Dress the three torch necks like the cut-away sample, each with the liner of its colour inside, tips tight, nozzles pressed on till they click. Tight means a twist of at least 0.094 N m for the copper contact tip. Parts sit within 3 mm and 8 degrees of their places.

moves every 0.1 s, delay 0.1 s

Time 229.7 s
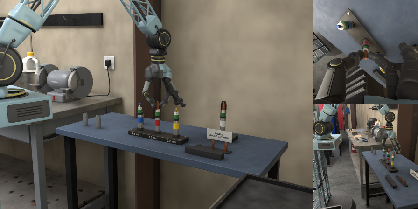C512 R501572603500600500598500520006t500484675i530595676m500513675r470606671e435422556

R500500500500509500500
R500500500500510500500
R500500500500499500500
hold
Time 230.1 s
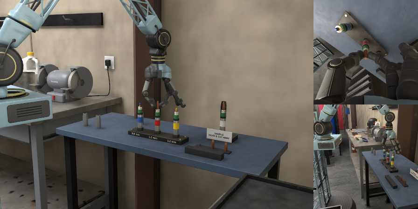C512 R501572603500600500599500514006t500484675i530595676m500514675r470606671e435421557

hold
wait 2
Rt500517492m500477489r500501499
R500501500t500507497m500491496
Rt500499500m500500501r500501500
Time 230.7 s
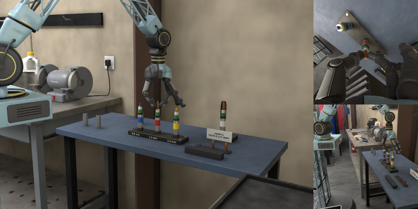C512 R501572603500600500599500517006t500484675i530595676m500514675r470605672e435421557

R500502500m500501500
Rt500499500
R500500500t500501500m500499499
R500492500t500499500m500500499r500499501
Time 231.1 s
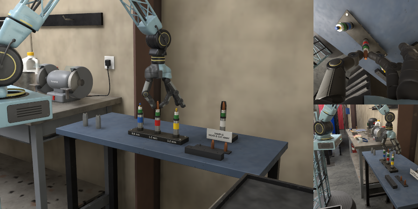C512 R501573603500600500599500517010t500482675i530595676m500516676r470606671e435422557

R501485498t500496500m500503500
R505481493m500504500r500500501
R509482486t500495500i500507497r500505497
R516487477500499499500i500518490m500503501r500512491
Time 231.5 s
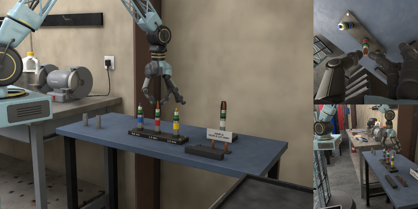C512 R503566600500600500599500517018t500478675i530597675m500519676r470607671e432419554

R521494469i500520488m500503502r500510493
R528502460500500499500t500498501i500517488r500507495
R533508455500500499500i500512491m500502501r500511491
R537511456500500498500i500508493r500509492
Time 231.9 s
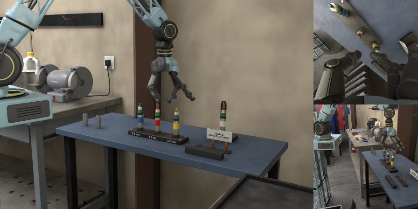C512 R512565588501600500598499517023t500476676i530617663m500522678r470615665e436420548

R539511461500499498500i500505496r500508493
R542511468500499498500r500505496
R546512472500499497500i500502499r500505496
R549512477
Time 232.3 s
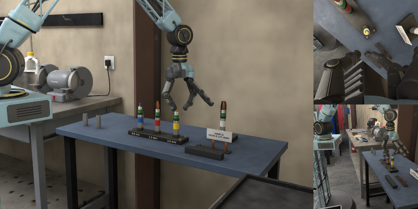C512 R528570573503600500598497518024t500475676i530624657m500523678r470623659e446426543

R549513482500500497500e530524490
R544515486
R538518489500500498500r500502498
R530522493
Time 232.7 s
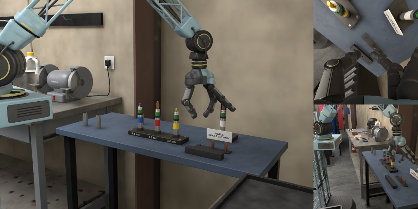C512 R547576566505600500598495519024t500475676i530625657m500523678r470623659e458436540

R523527495500500498500
R515531496500500498500
R509532497
R504528499r500503497
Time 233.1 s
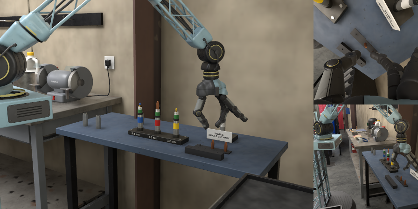C512 R556587564507600500598494519024t500475676i530625657m500523678r470623659e466445540

R501521500
R500510500
hold
R500500500501500499500
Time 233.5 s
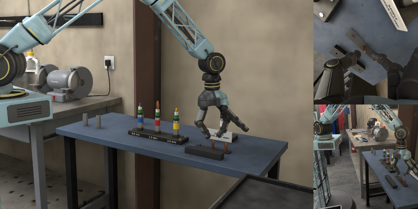C512 R556594564507600500598493519024t500475676i530625657m500523678r470622659e468448541

hold
hold
hold
R499508500499499500500
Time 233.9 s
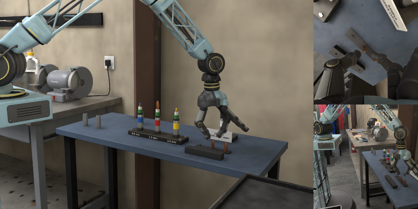C512 R556594564508600501598492519024t500475676i530625657m500523678r470622659e468448540

R499516500t500503500m500499501r500502498
R499520500t500502499m500499500
R500516500t500505498i500498502m500494498r500501499
R500511500t500503500i500500499m500497500r500503497
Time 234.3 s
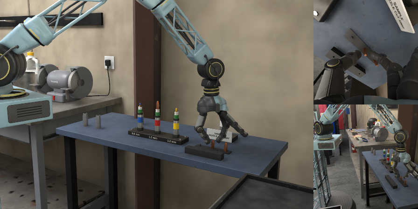C512 R556600564508600500598492520020t500477675i530624657m500521677r470621660e471452541

R499507501t500504501i500500499m500497501
Rt500503501m500497501
R499500500t500505500m500495500
R500500500t500505500m500495500
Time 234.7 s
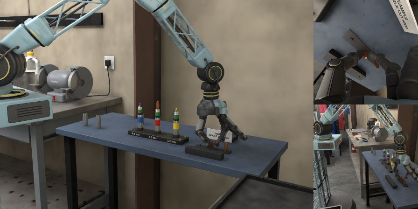C512 R556602564508600500598492520012t500482676i530619662m500516678r470621660e471453542

Rt500505500m500495500
Rt500502499i500505496m500496498
Rt500504497i500503498m500492496r500501499
Rt500507496i500498502m500488494r500496503
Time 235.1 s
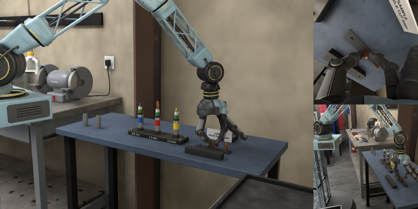C512 R556602564508600500598492520009t500483676i530621660m500515678r470621661e472453542

R500496500i500492506r500493506
R500490500i500492506m500489496r500493505
R499484501i500492506r500495503
R497482502i500492505r500496503
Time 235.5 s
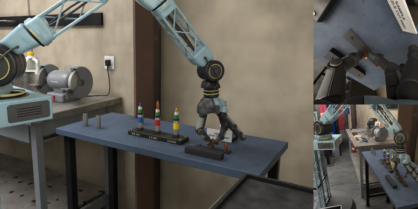C512 R556599564508600500598492520008t500483675i530613667m500514678r470611668e470451541

R493479506i500492505r500493504
R486474511500501500500i500493504
R478470517i500493504r500497502
R471466522500501500500i500494503r500495502
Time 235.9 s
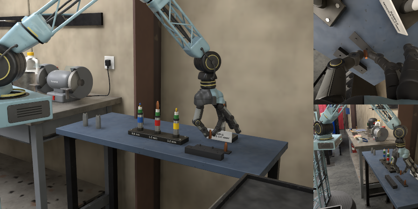C512 R551589568508600501598492519008t500483675i530603672m500514678r470605672e464443543

R467464525500502501500i500495503r500496502
R465464527500502501500i500496502
R464465528499502501500i500497501r500496502
R464466528499502501500
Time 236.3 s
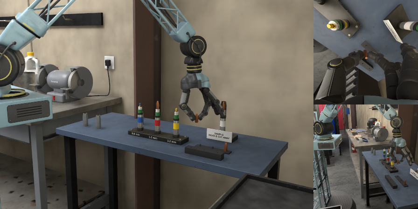C512 R535573580508600500598492516008t500483675i530597675m500514678r470599675e450430548

R466469526500502501500i500498501
R470474522500502501500e474481503
R476481518i500498501r500498501
R482488515
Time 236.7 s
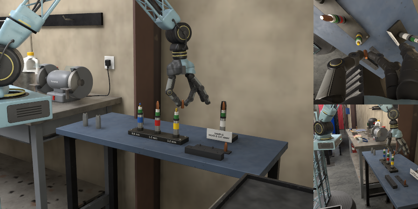C512 R525564587508600500599492514008t500483675i530596676m500514678r470597676e439422550

R487497511
R493504505
R497507502
hold
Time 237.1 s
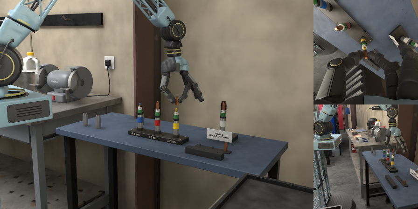C512 R521565590508600500599492514008t500483675i530595677m500514678r470596676e437421552

hold
hold
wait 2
R500502500
R500504500
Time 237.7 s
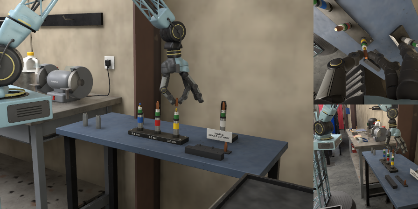C512 R521565590508600500599493514008t500483675i530595677m500514678r470596676e437422552

R500505500
R499505500
R499505500
R500505500
